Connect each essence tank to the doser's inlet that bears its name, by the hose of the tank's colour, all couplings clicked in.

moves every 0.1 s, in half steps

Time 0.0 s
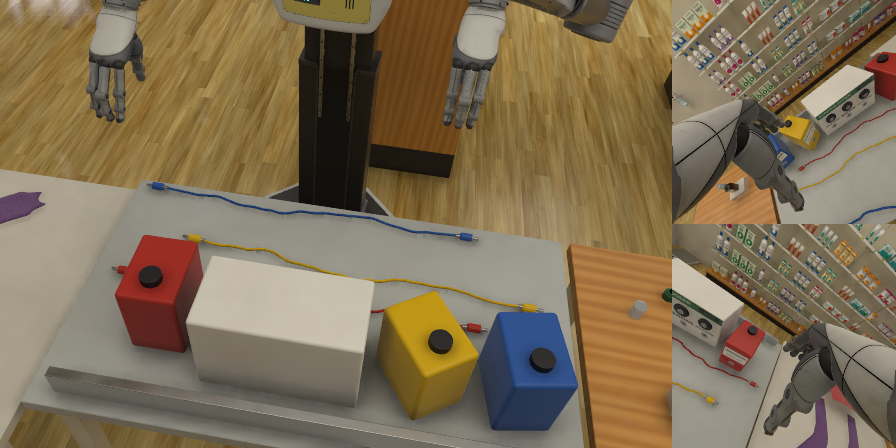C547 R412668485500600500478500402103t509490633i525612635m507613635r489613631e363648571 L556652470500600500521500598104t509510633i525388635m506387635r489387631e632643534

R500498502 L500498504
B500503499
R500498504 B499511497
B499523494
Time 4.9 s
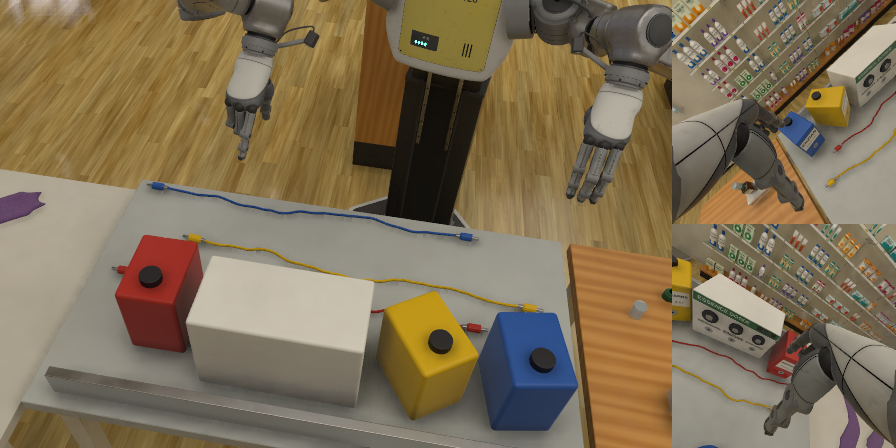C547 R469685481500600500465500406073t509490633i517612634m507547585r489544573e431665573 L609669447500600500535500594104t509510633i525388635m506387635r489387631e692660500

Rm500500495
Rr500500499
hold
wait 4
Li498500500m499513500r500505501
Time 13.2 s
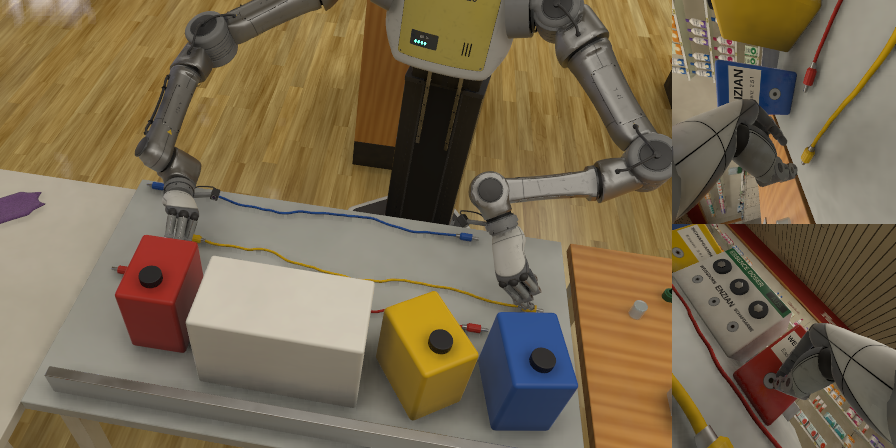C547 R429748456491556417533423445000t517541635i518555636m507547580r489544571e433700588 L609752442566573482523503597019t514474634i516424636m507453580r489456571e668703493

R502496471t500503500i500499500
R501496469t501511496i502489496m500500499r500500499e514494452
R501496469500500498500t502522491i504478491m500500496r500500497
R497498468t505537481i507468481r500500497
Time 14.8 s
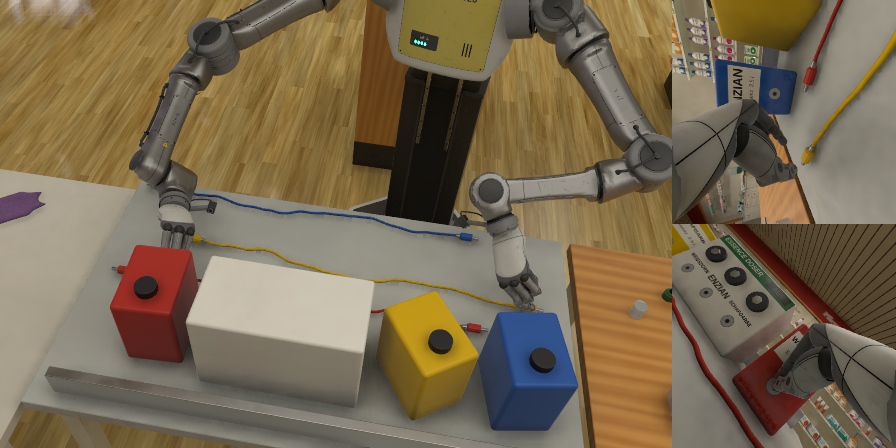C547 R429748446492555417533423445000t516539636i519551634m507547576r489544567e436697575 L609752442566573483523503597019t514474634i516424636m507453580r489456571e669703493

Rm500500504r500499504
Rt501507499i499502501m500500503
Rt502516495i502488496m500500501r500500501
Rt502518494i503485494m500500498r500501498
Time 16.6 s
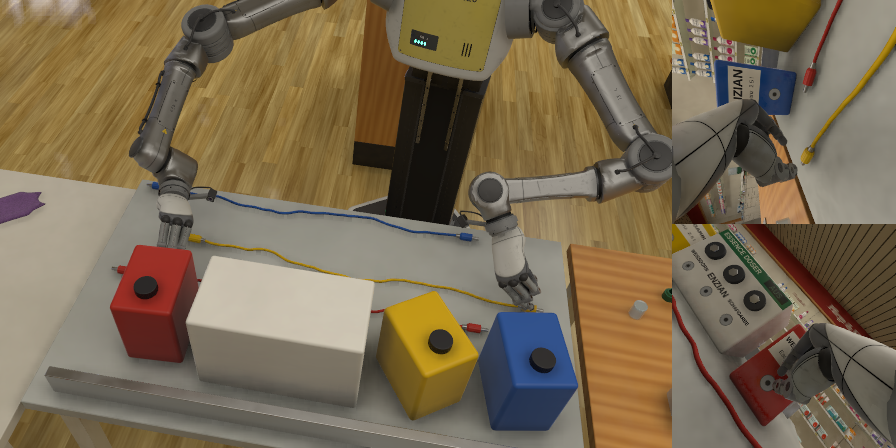C547 R427745451487563424532430436007t516533634i517566636m507547579r489544571e432690580 L609752442566573482523503597019t514474634i516424636m507453580r489456571e668703493

R496470530533512509500
R500474527535514511500i499503500
R506478525535514511500
R510484528534516513500
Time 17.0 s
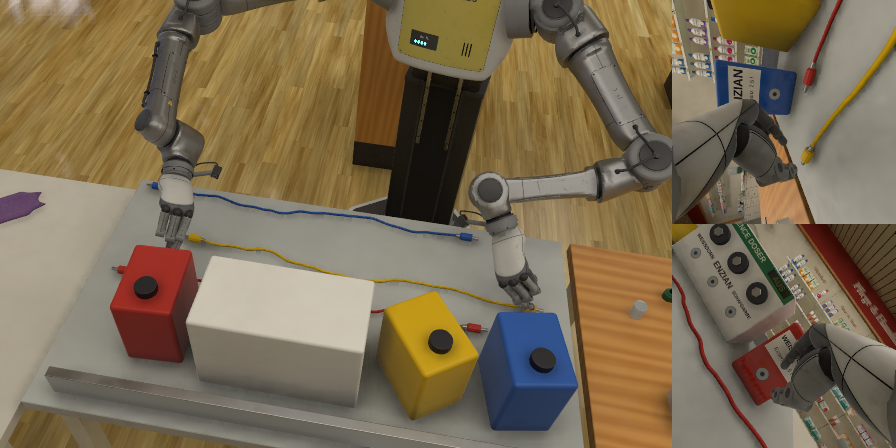C547 R426741457475578443529449419019t515526634i516576635m507547580r489544571e428673582 L609752442566573482523503597019t514474634i516424636m507453580r489456571e668703493

R515492529532518515500
R522498532532520515500
R524500532530522516500
R526506535527524519500
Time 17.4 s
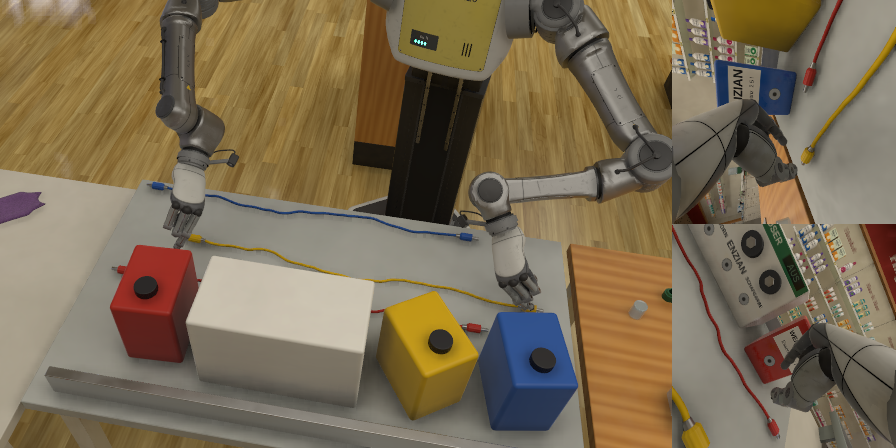C547 R428741464460585466520471406019t515526634i516576635m507547580r489544571e428665581 L609752442566573482523503597019t514474634i516424636m507453580r489456571e668703493

R527510539525524519500
R526512543523526519500
R524514542521528520500
R522522542517530519500
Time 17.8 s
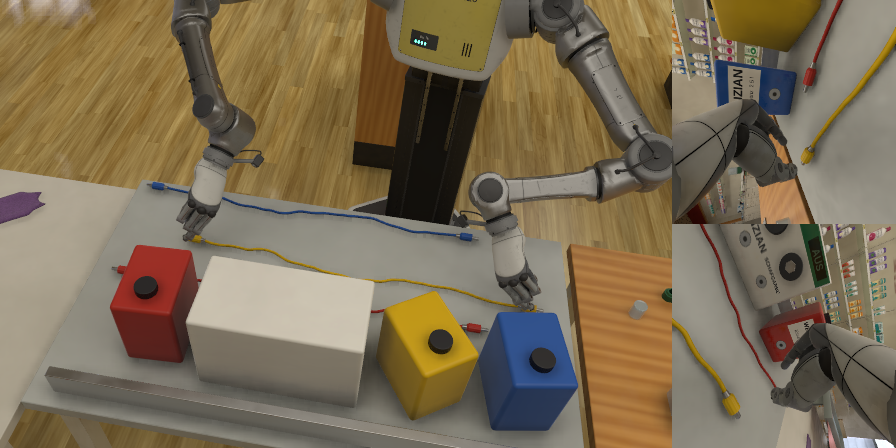C547 R432744473444582488504489401019t515526634i516576635m507547580r489544571e429665578 L609752442566573482523503597019t514474634i516424636m507453580r489456571e668703493

R519526541515532519500
R518530535512532518500
R514528526509528514500
R510524516505522511500
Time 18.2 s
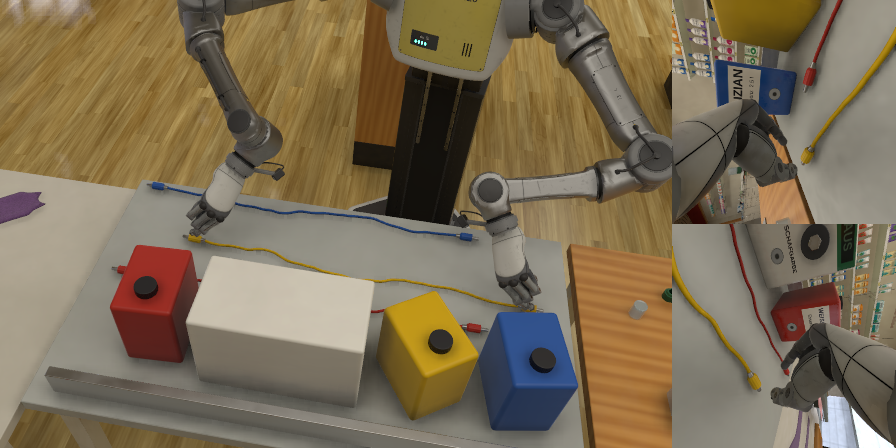C547 R435749482435575508483496401019t515526634i516576635m507547580r489544571e433669570 L609752442566573482523503597019t514474634i516424636m507453580r489456571e668703493

R506516509504516507500
R505508505501508506500
R503502503
hold
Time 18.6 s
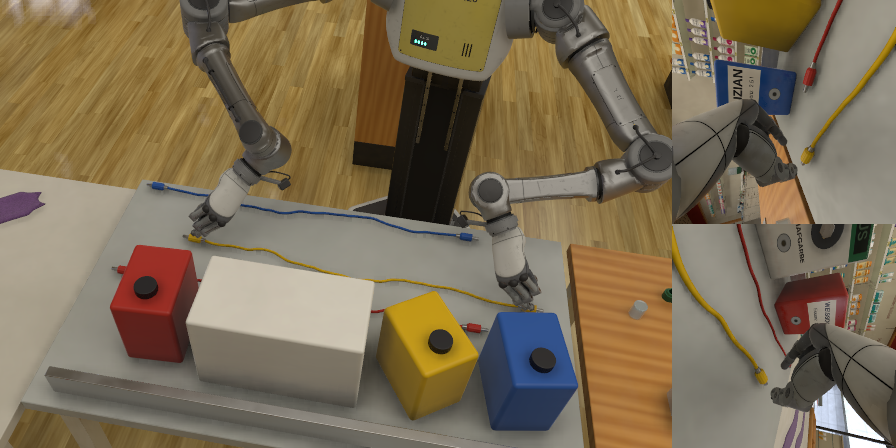C547 R435751483432573513477496403019t515526634i516576635m507547580r489544571e435672567 L609752442566573482523503597019t514474634i516424636m507453580r489456571e668703493

hold
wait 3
R500500502
hold
hold
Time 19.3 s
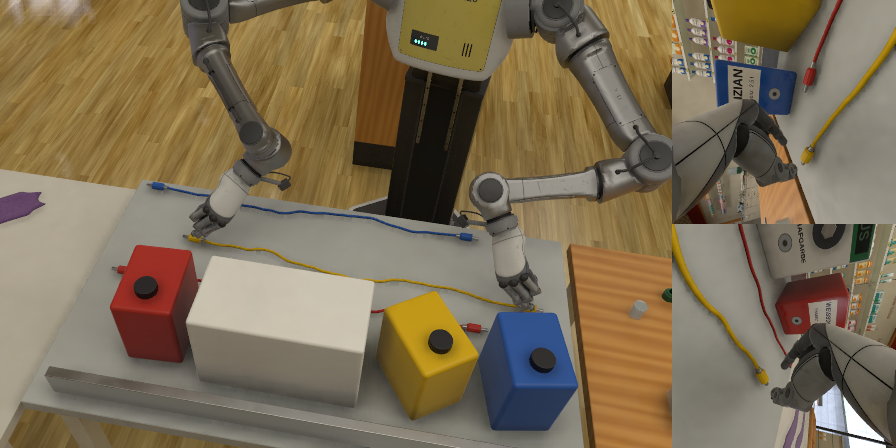C547 R435752483432572514477496403019t515526634i516576635m507547580r489544571e435672567 L609752442566573482523503597019t514474634i516424636m507453580r489456571e668703493

hold
R498506500 L502506502
R494514499502500500500 L504514501
R491526496 L506524501e496506501
R489532496500500498500 L506532501e497508503
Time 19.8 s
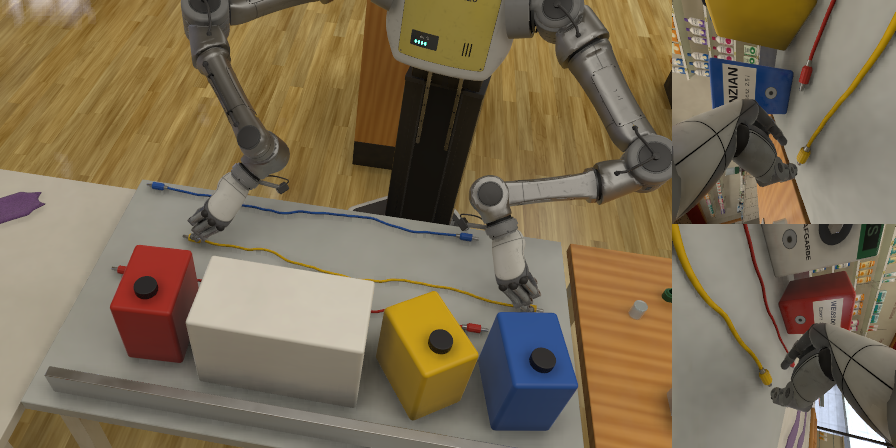C547 R434755482433573514477497403019t515526634i516576635m507547580r489544571e435674566 L610755442566573483523503597019t514474634i516424636m507453580r489456571e668704493

R489534498 L506532501
R494528501 L502526502
R498518502500498500500 L500518502
R500510502 L500510502
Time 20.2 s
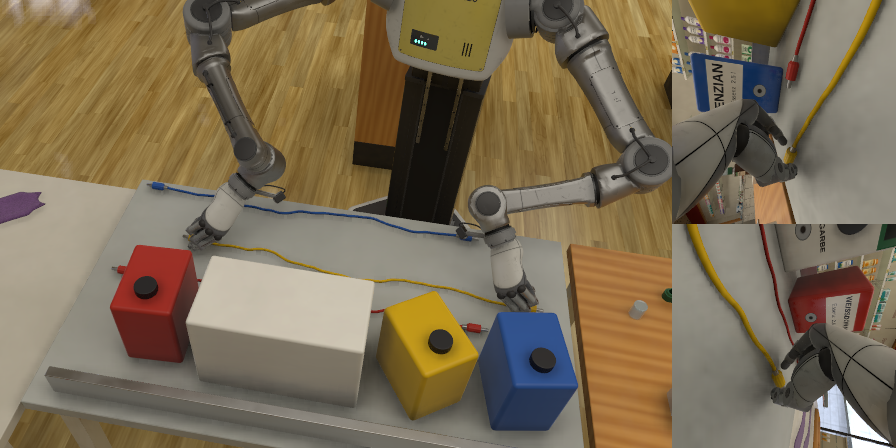C547 R433761482433573514477497403019t515526634i516576635m507547580r489544571e436677566 L610761442566573483523503597019t514474634i516424636m507453580r489456571e668706494

L500504502
R502500502
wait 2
Rt500501500i500498500 Lt501497500i500502500
R500500502t501504500i500495500 L500500500t501493500i500506500
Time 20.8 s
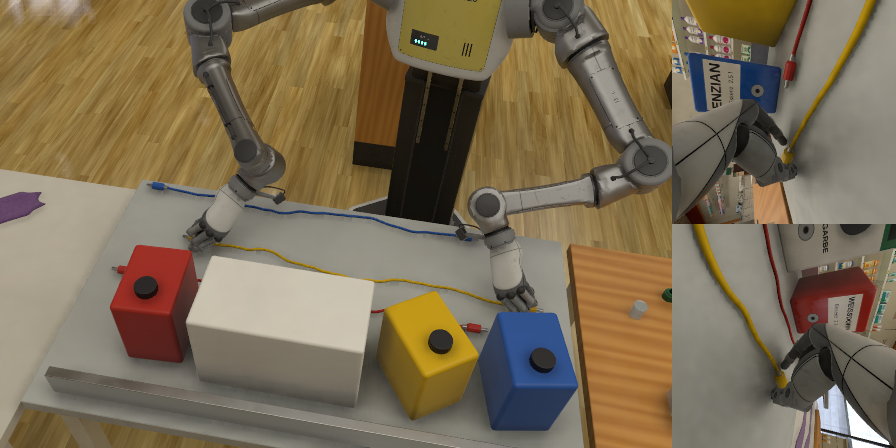C547 R433762482433573514477497403019t515526634i516575635m507547580r489544571e436678566 L610762442566573482523503597019t515474634i516425636m507453580r489456571e668706494

hold
Ri500495500 Lt501495500i500506500
R498500502t500503501i500494500 Lt501494500i500506500
Ri500494500 Lt501494500i501506500
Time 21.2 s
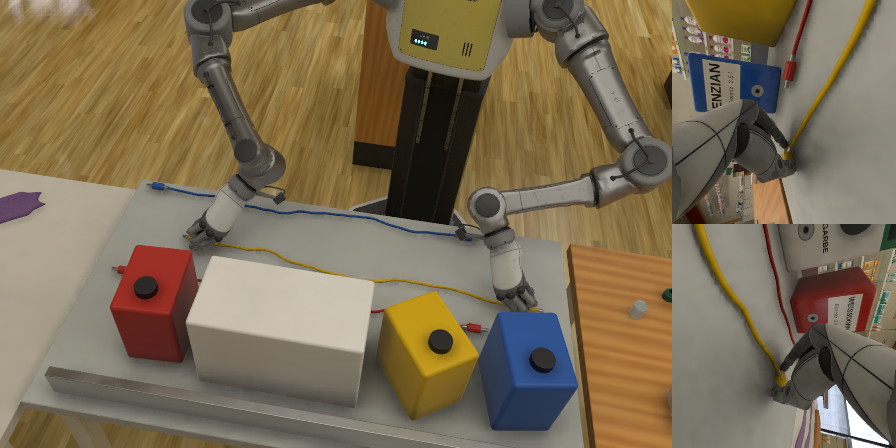C547 R433762482433573514477497403014t515529634i516570636m507547580r489544571e436678565 L610762441566573482523503597010t515469635i516432636m507453580r489456571e668706494

Rt501504500i501494500 Lt501493500i501506500
Rt501506500i501494500 Lt502492499i501506500
R500502502t501507500i501494500 Lt501491498i501507498
R500502502i501493500 Lt502478492i503520492m500500497r500500497
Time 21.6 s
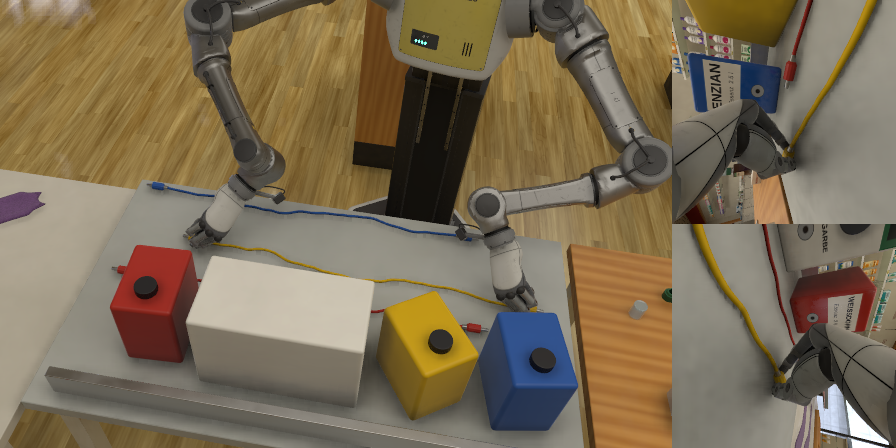C547 R433762482433573514477497403007t515532635i517565636m507547580r489544571e436678565 L610762441566573483523502597005t516466635i517436636m507453580r489456571e668706494

Rt500503499i500496499 Lt504465485i506531484
Rt502516495i503484494m500500498r500500499 Lt505461482i507534482m500500496r500500497
Rt503530488i505472486m500500496r500500497 Lt505461482i507534482m500500497r500500497
Rt505539482i507465481 Lt505461482m500500497r500500497
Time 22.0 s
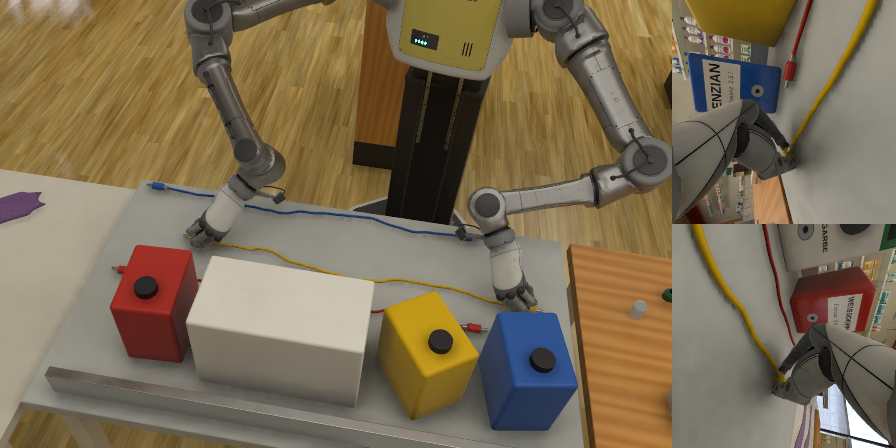C547 R432762482433573514477497403004t516534635i518562636m507547578r489544570e436678565 L610762441566573483523502597003t516465635i517438635m507453576r489456568e668706494

Rt505538483m500500497r500500497 Lt505461482m500500497r500500497
Rt504537483m500500497r500500497 Lt505462482m500500497r500499497
Rt504537484i507465481m500500497r500500497 Lt505462482m500500497r500499497
Rt504537483m500500497r500501497 Lt505462482m500500497r500499497
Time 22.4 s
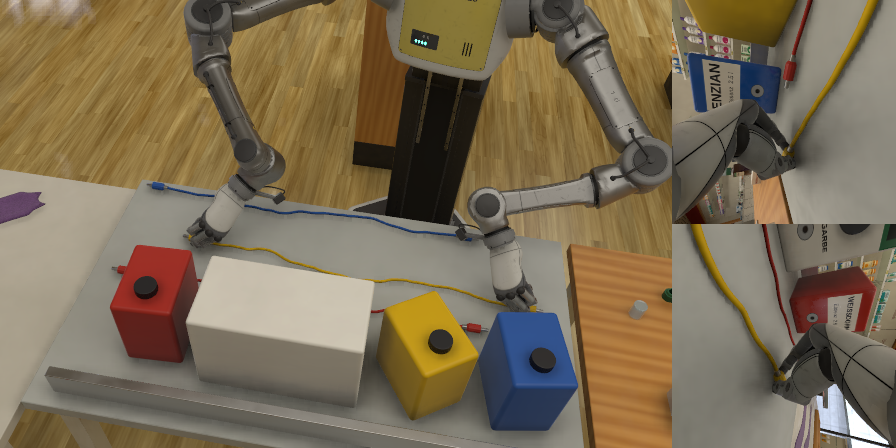C547 R432762482433573513477497403003t516535634i517562636m507547574r489544566e436678565 L610762441566573483523502597003t516465635i517438635m507453573r489455564e668706494

Rt504537483m500500497r500501497 Lt505462482m500500497r500499497
Rt504537483m500500497r500501497 Lt505462482m500500497
Rt504537483m500500497r500501497 Lt505462482m500499497r500499498
R501496504t504537483m500500497 L500496502t505462482
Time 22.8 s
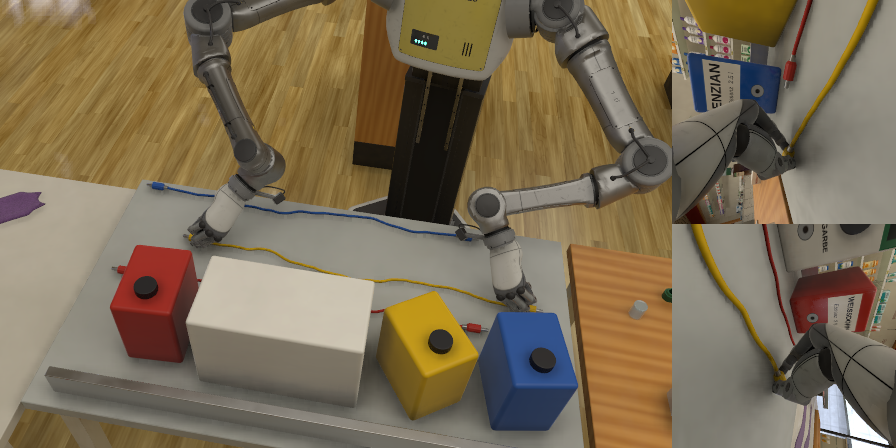C547 R433762482433573514477497403003t516535634i517562636m507548571r489545562e436678565 L610762441566573483523502597004t516464635i517437635m507452569r489454560e668706494

R501488504t504537483m500500497r500501498e498500502 L500488502t505462482
R500468502t504534485i507467483m500501498r500501499e497490503 L500468502t504465485i506532484
R500452502t503526491i505475489m500501498r500501498e495482505 L502452502t503473490i505525489m500499499r500499500
R500450502t501518494i503483493m500501498e495480505 L502452502500498500500t502481494i503517494m500499498r500499499
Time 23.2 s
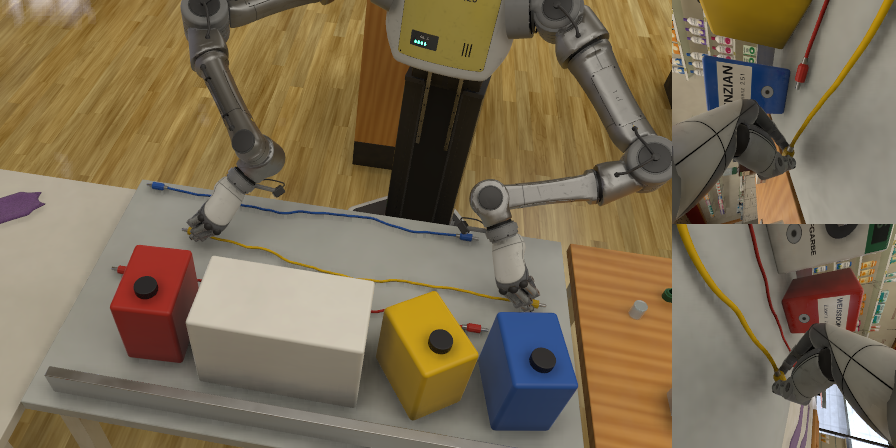C547 R433755482433573514477497403004t516535634i517562636m507549568r489547560e435675567 L610755441566573482523503597004t516465635i517437636m507451568r489453560e669704494

R500458502t501518494e498482500 L502460502t501481494m500500499
R500478502t501518494e501488496 L500480502t501480494r499500500
Rt501518494m500500501r500500501e503500495 L500492502t501481494
Rt501518494i503482493 Lt502481494i502518493m500500501
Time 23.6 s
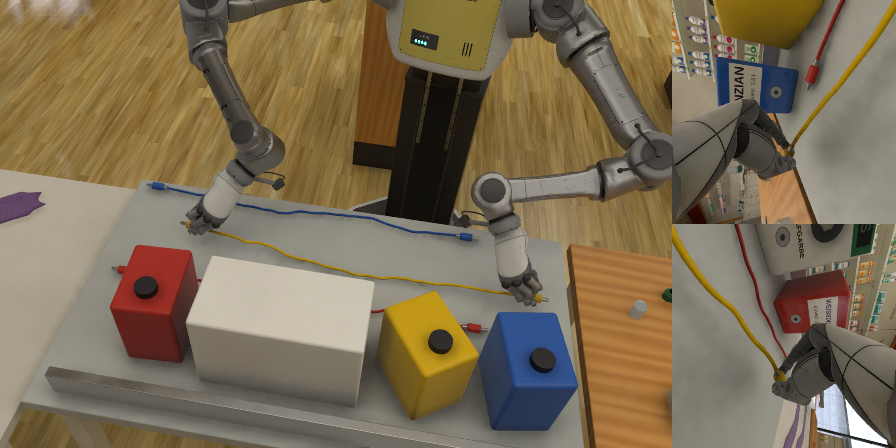C547 R432751482433573514477497403005t516534634i517563636m507549567r489547559e434672568 L610751441566573483522502597005t516465635i518437636m507451567r488453559e669702493

Rt501518494 Lt502481494r500500501
Rt501518494 Lt502481494
Rt501518494 Lt502481494
Rt501518494 Lt502481494
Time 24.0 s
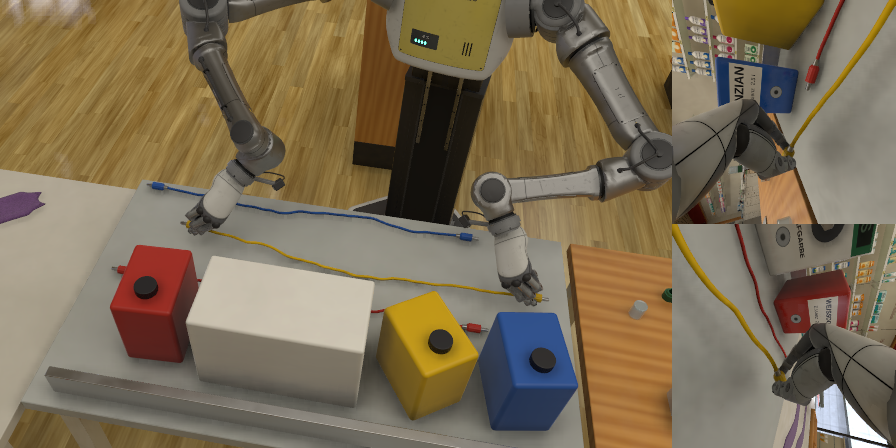C547 R432752482433573514477497403005t516534634i517563636m507549568r489547560e434672568 L610752442566573483522502597005t516465635i517437636m507451568r488453560e669702493

Rt501518494 Lt502481494
Rt501518494 Lt502481494
Rt501518494 Lt502481494
Rt501518494 Lt502481494
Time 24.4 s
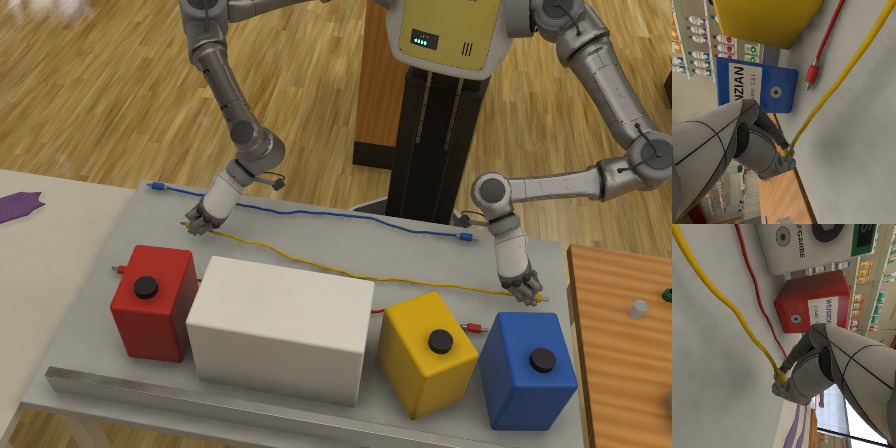C547 R432752482433573514477497403005t516534634i517563636m507549568r489547560e434672568 L610752441566573483522502597005t516465635i517437636m507451568r488453560e669702493

Rt501518494 Lt502481494
Rt501518494 Lt502481494
Rt501518494 Lt502481494 B501494500
Rt501518494 Lt502481494 B504483500
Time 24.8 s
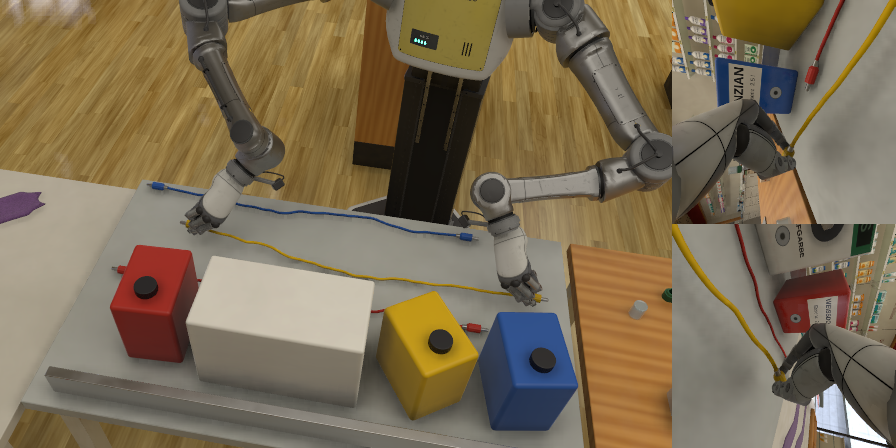C547 R432751482433573514477497403005t516534634i517563636m507549568r489547560e433672568 L609752442566573483522502597005t516465635i517437636m507451568r488453560e668702493

Rt501518494 Lt502481494 B508470501
Rt501518494 Lt501481494 B510459501
Rt501518494 Lt501481494 B512449501
Rt501518494 L497496503t501481494 B514442500
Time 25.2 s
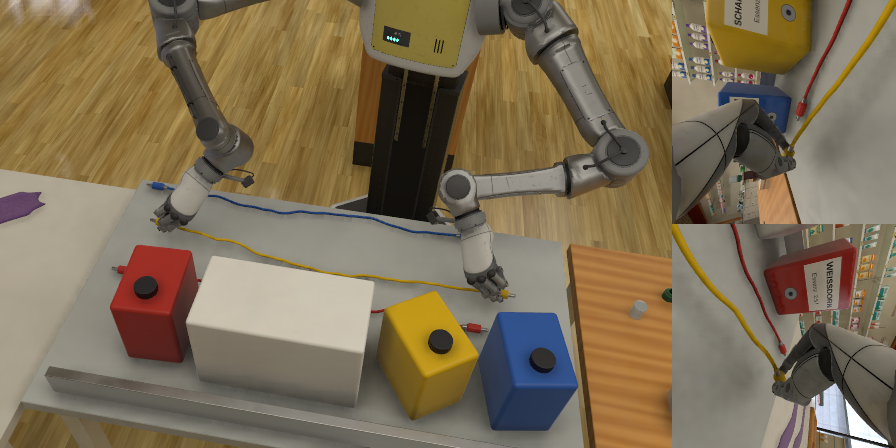C547 R412752484433573514477498403005t516534634i517563636m507549568r489547560e417672570 L590752444566573483522502598005t516465635i517437636m507451568r488453560e652702495

Rt501518494 Lt501481494 B515438500
Rt501518494 Lt501481494 B516436501
Rt501518494 Lt501481494 B515439501
Rt501518494 Lt501481494 B514444501
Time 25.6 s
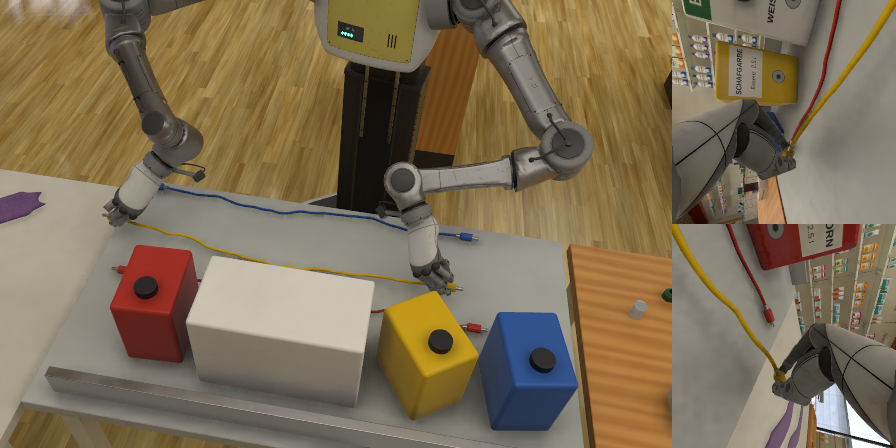C547 R386752486433573513478498403005t516534634i517563636m507549568r489547560e390672572 L563751447566573483522502598005t516465635i517437636m507451568r488453560e625702498

Rt501518494 Lt501481494 B511452500
Rt501518494 Lt501481494 B509462500
Rt501518494 Lt501481494 B506475500
Rt501518494 Lt501481494 B503488500
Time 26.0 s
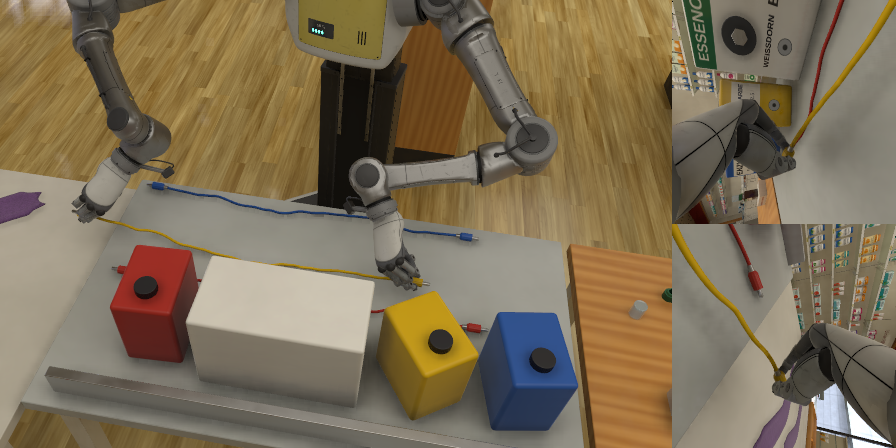C547 R371752488433573513478497403005t516534634i517563636m507549568r489547560e374672574 L549751449566573483522503598005t516465635i517437636m507451568r488453560e609702500

Rt501518494 Lt501481494
Rt501518494 Lt501481494
Rt501518494 Lt501481494
Rt501518494 Lt501481494
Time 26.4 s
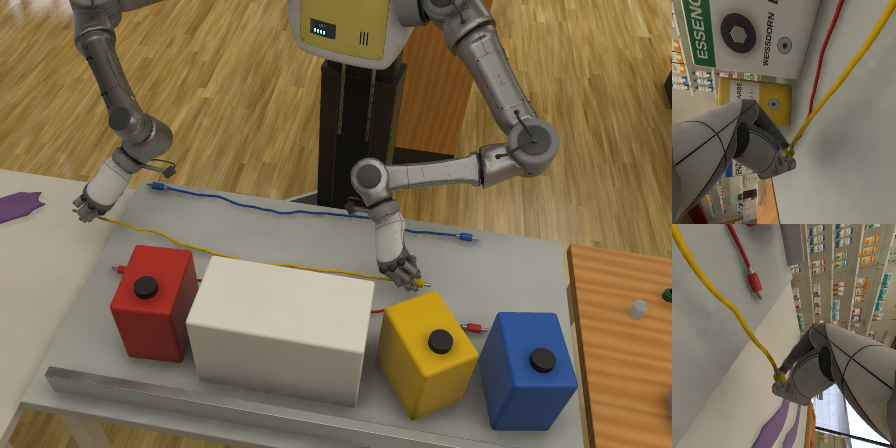C547 R372751488433573513478497403005t516534634i517563636m507549568r489547560e373672574 L550752448566573483522503598005t516465635i517437636m507451568r488453560e608702500

Rt501518494 Lt501481494
Rt501518494 Lt501481494
Rt501518494 Lt501481494
Rt501518494 Lt501481494
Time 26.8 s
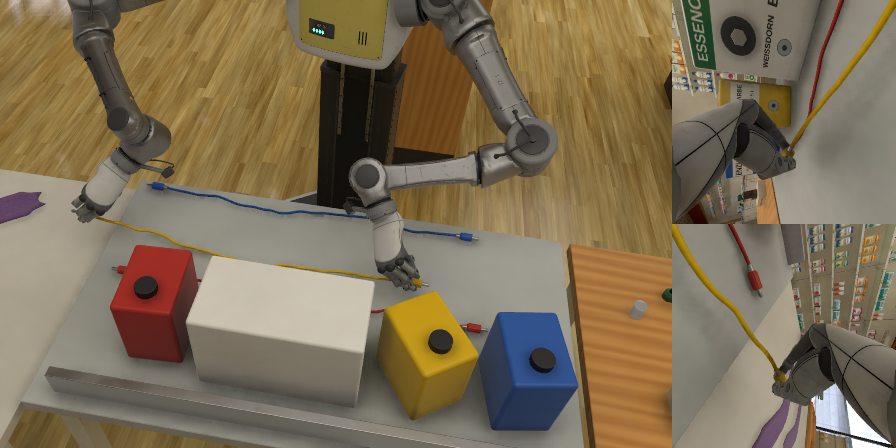C547 R371752488433573513478497403005t516534634i517563636m507549568r489547560e373672574 L549752448566573483522502598005t516465635i517437636m507451568r488453560e608702500

Rt501518494 Lt501481494
Rt501518494 Lt501481494
Rt501518494i503481493 Lt501481494
Rt501518494 Lt501481494
Rt501518494 Lt501481494
Rt501518495 Lt501481494
Rt501518495 Lt501481494
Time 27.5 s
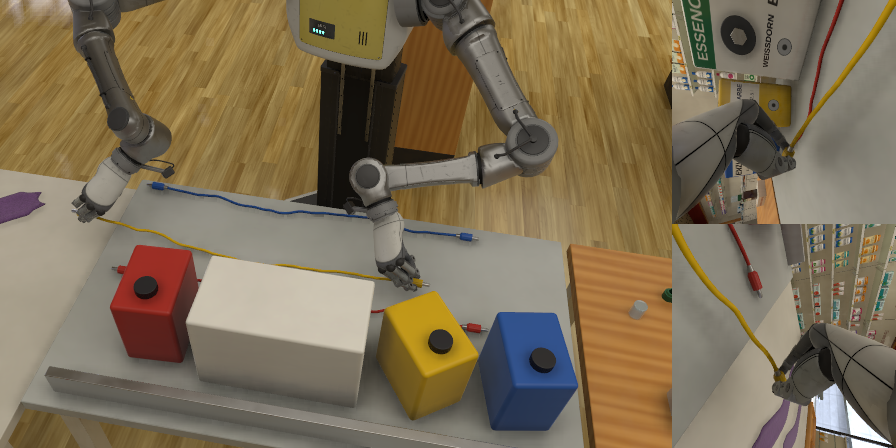C547 R371752488433573513478497403005t516534634i517562636m507549568r489547560e373672574 L549752448566573483522502598005t516465635i517437636m507451568r488453560e608702500

R502496502500498500500t501518495 L500496502t501481494
R509490502500494500500t501519494i503482493 L498494502498502500500t501481494
R519482504498490498500t501519494 L498488502498506502500t501481494
R532472505497482497500t501519494 L496482501497512505500t501481494
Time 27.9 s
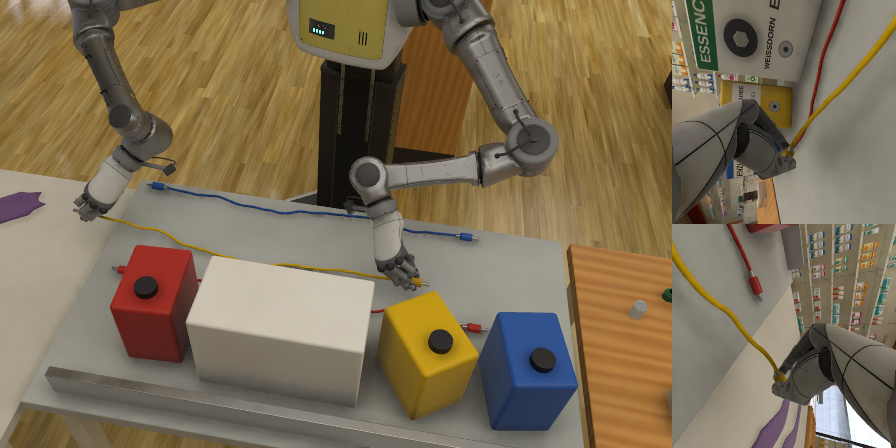C547 R373750488433573510482497402005t516534635i517562636m507549568r489547560e372671575 L549751448565573482524503597005t516465635i517437636m507451568r488453560e609701500

R544464505497474497500t501519494 L494476501497516505500t501481494
R558464504497468497500t501519494 L490472502495520505500t501481494
R566468502497464497500t501522493i504479492 L486472501495520505500t501481494
R572476501497462497500t502526490i505475489 L484478500495520507500t501481494
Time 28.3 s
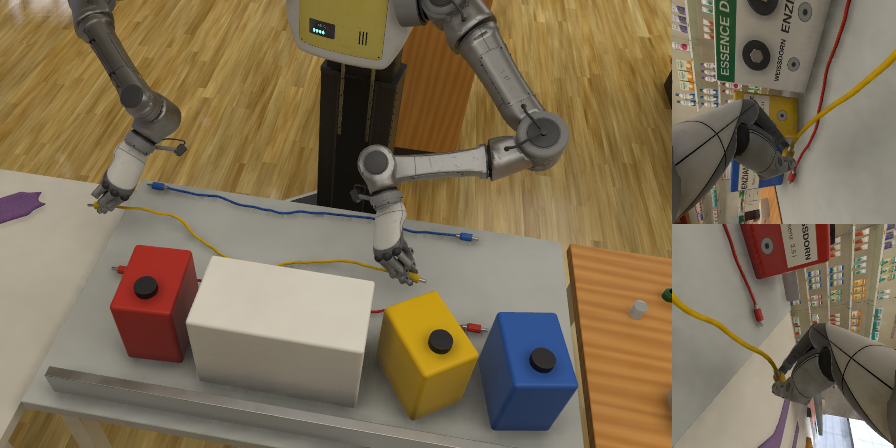C547 R385743488434575494504495400005t516534635i517562636m507549568r489547560e370666579 L546745448560575471536507593005t516465635i517437636m507451568r488453560e613698501

R576482500499464494500t502529489i505472487 L482482500495522507500t501481494
R581488496499464494500t503532486i505469484 L479488498495522507500t501481494
R583492494497462495500t503535484i507466482 L479492498493522508500t501480493i503520492
R585498494497462497500t504537483i507464480 L479496498495520507500t501480493
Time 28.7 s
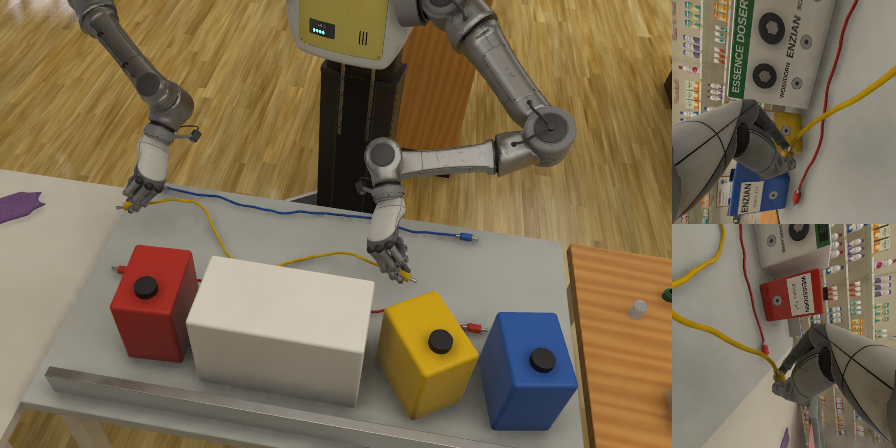C547 R402741486440576475530493405004t516535634i518562636m507549568r489547560e370664580 L541743447550576460550513586005t516465635i517437636m507451568r488453560e616696502

R587500493497464497500t504536483 L479500498495520507500t501476491i504523490e511492504
R589502493497464495500t504536483 L481502496495522507500t501481494i503518493
R590502490497462495500t504536483 L483504496495522505500t501477492i504521491
R590502488499462496500t504536484 L485504497495522507500t502473490i505524489
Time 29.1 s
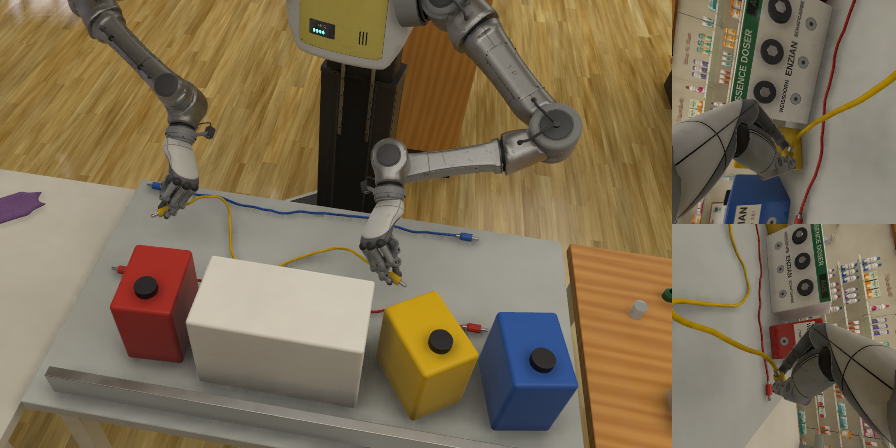C547 R421741483451577459554490417004t516535634i518562636m507549568r489547560e371665576 L537743446541577450562517577005t516465635i517437636m507451568r488453560e619694503

R591502486499462496500t504536484 L487504497495522507500t502470488i505528487
R588502483497464495500t504536484 L489504496495522507500t503467486i506531485
R588504481497462495500t504536484 L489504498495522507500t503463483i507534482
R587504475499462494500t504536484 L493504497495522507500t504462483i507535481
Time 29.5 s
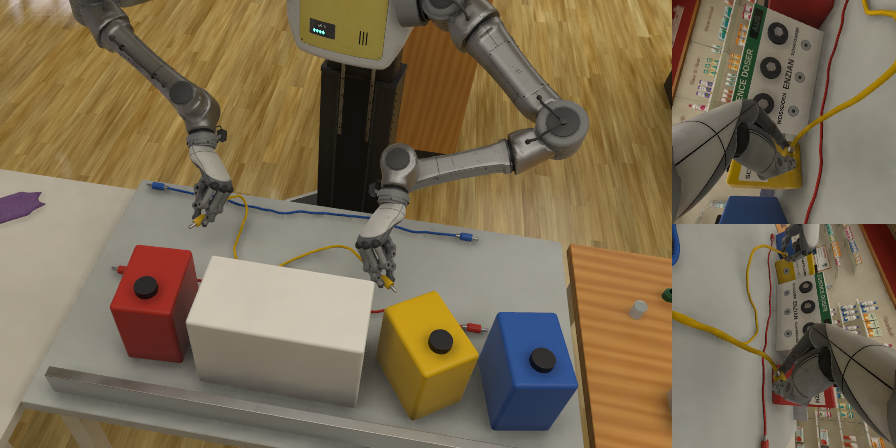C547 R440742478466578447575488435004t516535634i518562636m507549568r489547560e376666568 L533745444528577442572523566004t516464635i518437635m507451568r488453560e623694506

R581502468499462494500t504536484 L497504497495522507500t504462483
R578504464499462496500t504536484 L498504498495522507500t503462483i507535481
R571506460497464497500t504536484 L500502498495520507500t503462482e524492515
R563508451499464494500t504536484 L502500498496520509500t503462482
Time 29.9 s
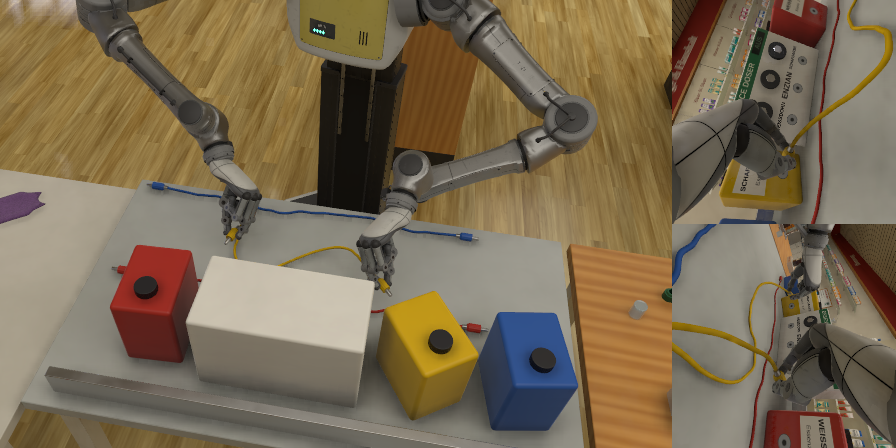C547 R458744470483578439589486457004t516535634i518562636m507549568r489547560e384662557 L532746443516576436580528553004t516465635i517438635m507451568r488453560e628693509

R554510447499464494500t504536484 L504500499495522507500t503462483
R544508449499468496500t504536484 L504500499495520507500t503463483
R532506458500474498500t504536484 L504500499497516505500t503463483
R520502471500482498500t504536484 L504500501497510505500t503463483
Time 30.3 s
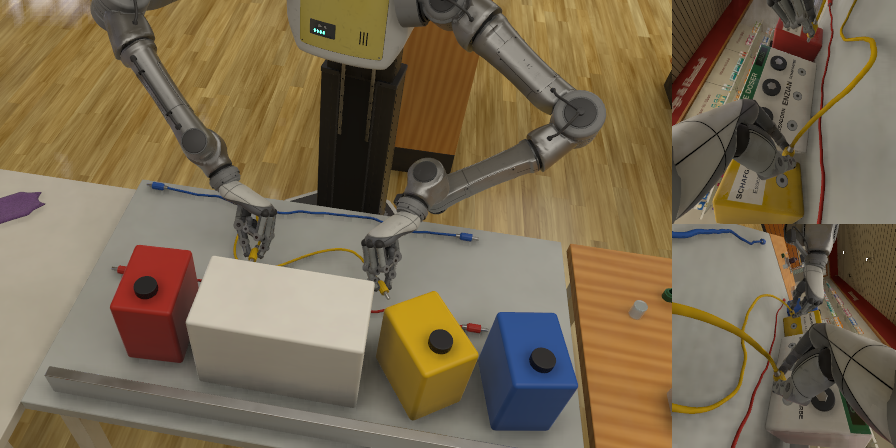C547 R469746459500578437596483479004t516535634i518562636m507549568r489547560e400653543 L532746442503574433585533541004t516464635i517437635m507451568r488453560e632692513

R511500483500490498500t503535485i506466482 L500498502498506502500t503468486i506530485
R503500493500496498500t503535485 Lt501476491i504523490m500500499r500500499
Rt502529489i505471486m500500499 Lt500481494i503518493
Rt502525491i504475489 Lt500481494
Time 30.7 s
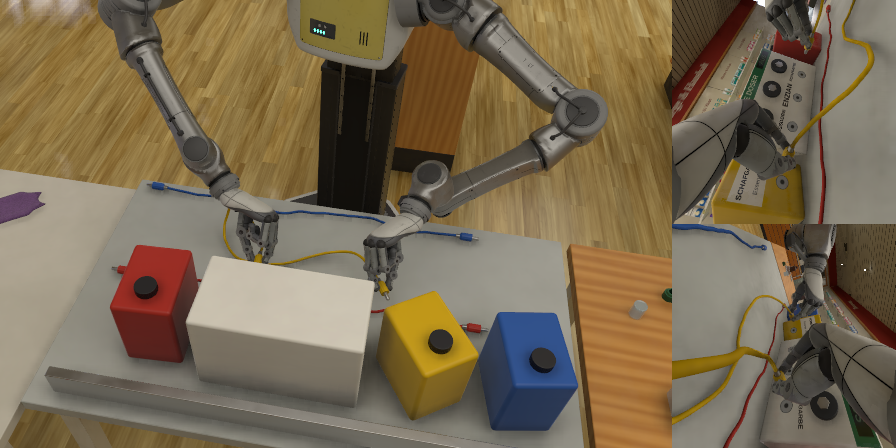C547 R470746456504577437597482484004t516535634i518562636m507549568r489547560e404652540 L532746442501574433586534538005t516465635i518437636m507451567r488453560e633692514

R499498504t501518494i502482493 L500498502t501481494i502518493
Rt501518494 Lt501480493m500500501
Rt501518494 Lt501480493r500500501
Rt501519494m500500501 Lt500480493
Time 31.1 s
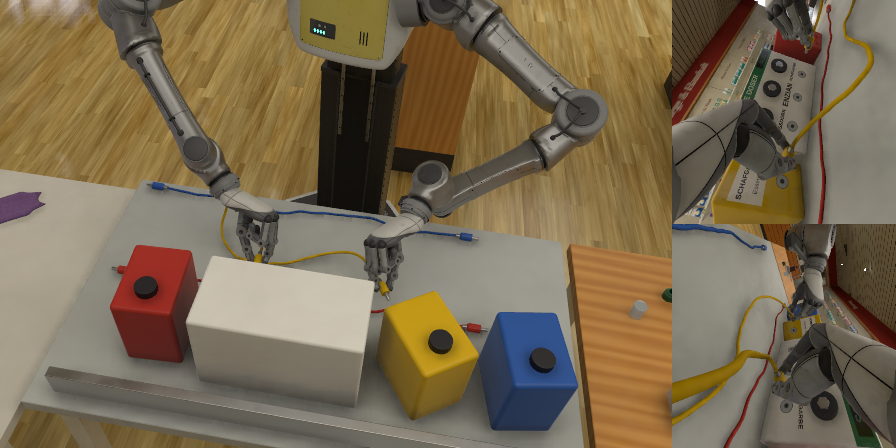C547 R470746457504577437597482484005t516534634i517562636m507549567r489547560e403652540 L533746442501574433586534538005t516465635i518437636m507451567r488453559e633692514

Rt501519494 Lt501480494
Rt501519494 Lt501480494
Rt501519494 Lt501480494
Rt501519494 Lt501480493
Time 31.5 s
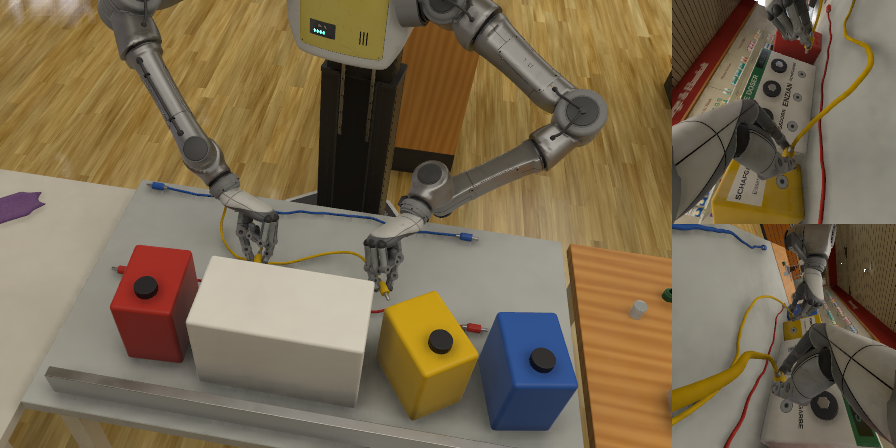C547 R470746457504577437597482484005t516534634i517562636m507549568r489547560e403652540 L533746442501574433586534538005t516465635i518437636m507451568r488453560e633692514

Rt501519494 Lt501480493
Rt501519494 Lt501480493
R500500498498500500500t501519494 L500500498t501480494
R499504486496502501500t501519494 L504506489498498500500t501480494
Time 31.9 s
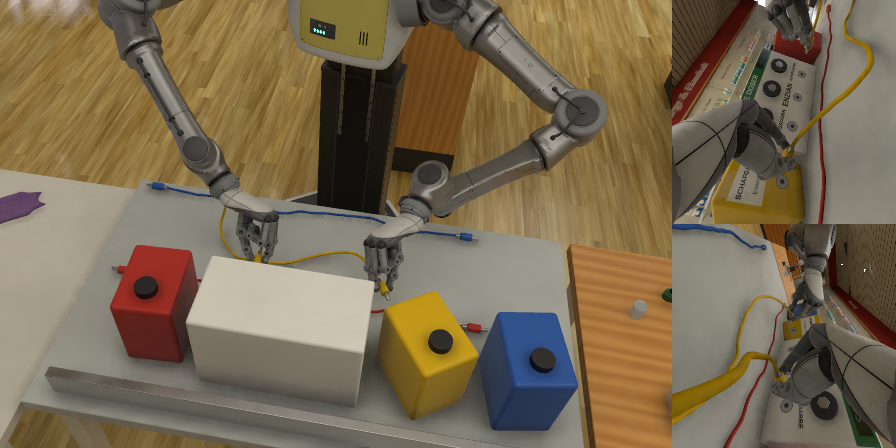C547 R470746456504577437597482484005t516534634i517562636m507549568r489547560e404652540 L533746442501574433586534538005t516465635i518437636m507451568r488453560e633692514

R498512472494506501500t501521493i503480492 L509512474498496500500t501480494
R497518458492510502500t501521493 L511518459498494498500t501480493e483514489
R496520452492510502500t502524492i505477490 L514518452498492498500t501480493e481514488
R496514454494506501500t502528490i505474488 L515514456t501480493e484514491
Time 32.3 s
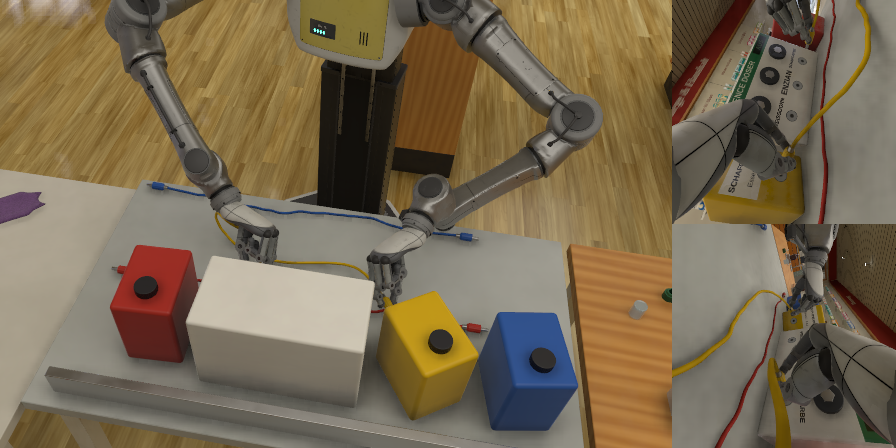C547 R470750448499575433596483479005t516534634i517562636m507549568r489547560e406659538 L535750434504573432584534541005t516465635i518437636m507451568r488453560e631695513

R496506464t503531488i506471486 L513506466498498500500t502477492i503521491e489510494
R497498476t503534485i506468483 L509498477t502478493i503520492
R497496486t503534486i506468484 L506496489t501481494i501517493
Rt502525491i504476489m500500499r500500499 Lt502481494
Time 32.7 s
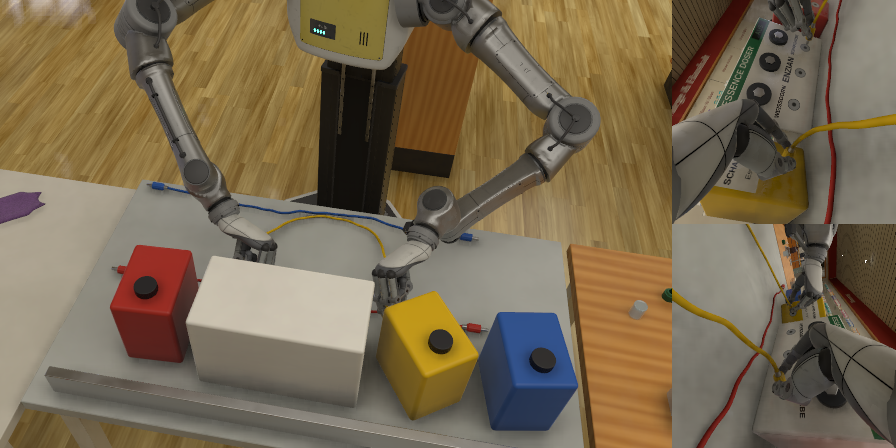C547 R469751441499574433596483479004t516535634i518562636m507549568r489547560e411660535 L538751428504572431584535542005t516465635i520437636m507451568r488453560e630696513

Rt501518494i502482493 Lt502481494
Rt501518494 Lt502481494
Rt501519494 L498496502t502481494
Rt501519494m500500501r500500501 Lt502481494
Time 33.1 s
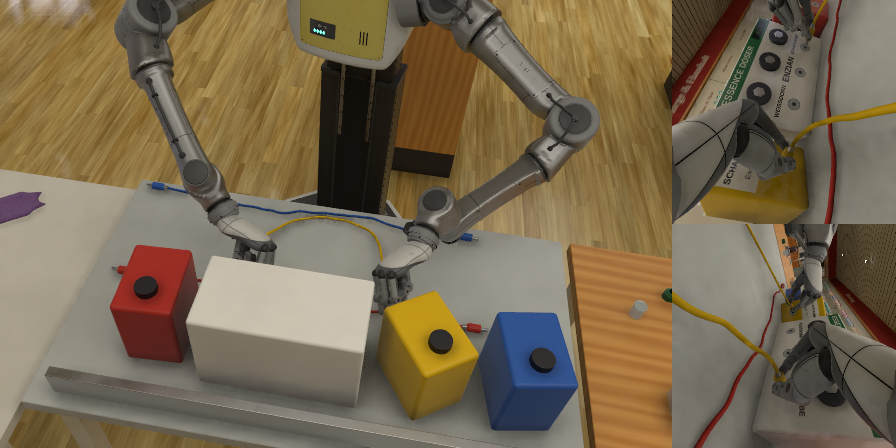C547 R469751441498574432596483479005t516534634i517562636m507549567r489547559e411660535 L538751427504572431584535542005t516465635i517437635m507451568r488453560e630696513

Rt501519494 Lt502481494
R497498505t501519494 L497496503t502481494
Rt501519494 L495496503t502481494
Rt501519494 Lt502481494
Rt501519494 Lt502481494
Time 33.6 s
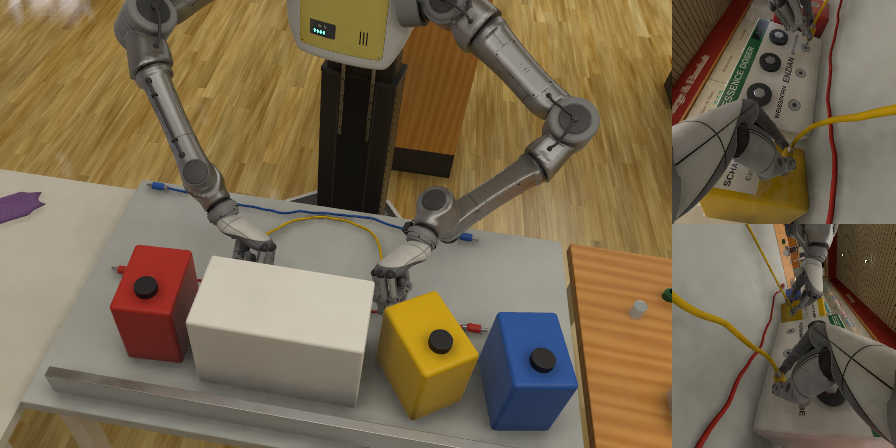C547 R469751441498574432596483479005t516534634i517562636m507549568r489547560e411660535 L537751428504572431584535542005t516465635i517437635m507451568r488453560e630696512

Rt501519494 Lt502481494
Rt501519494 Lt501481494
R499498504t501519494 Lt501481494
Rt501519494 Lt501481494
R500498498500502498500t501519494 L500502498500496498500t501481494
R500498492500504498500t501519494 L501506494500494498500t501481494
R499498488t501519494 L502506491t501481494
R497498488t501519494 L506500489t501481494
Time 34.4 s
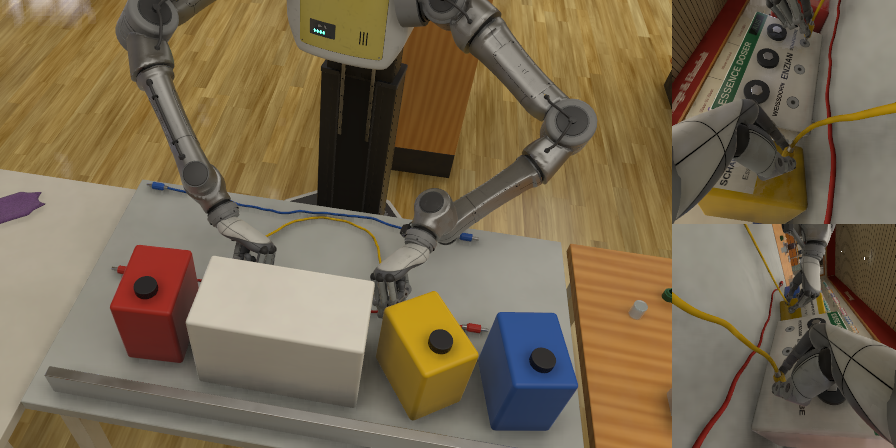C547 R469751439498574432596482477005t516534634i517562636m507549568r489547560e412661534 L537752426507572431583534544005t516465635i517437635m507451568r488453560e629697512

Rt501519494 L507498492t501481494
Rt501519494 Lt502479493i504519493
Rt501519494 Lt502475491i504523491
Rt501519494 Lt502472489i504526488
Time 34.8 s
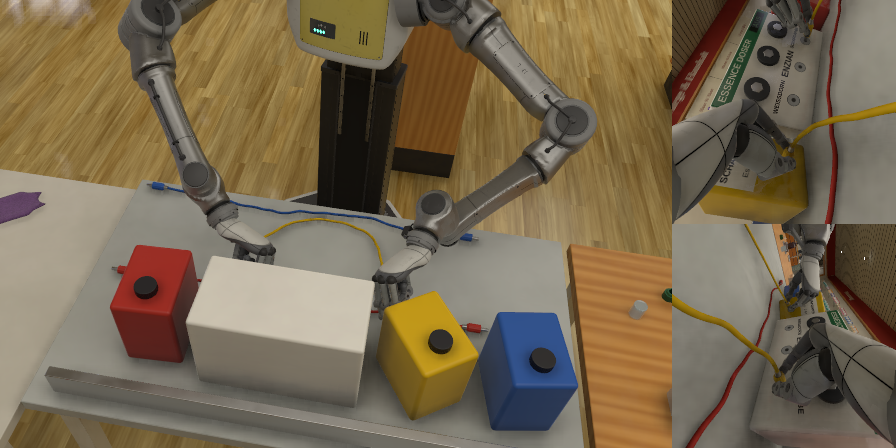C547 R468751438498574432596482477005t516534634i517562636m507549568r489547560e413660534 L538752425506572431583534544005t516465635i519437636m507451568r488453560e629697512

Rt501519494 Lt503468487i503529486
Rt501519494 L500496500500500500500t504465485i504532483
R498498500t501519494 Lt505462483i505535481
Rt501519494 Lt505462483
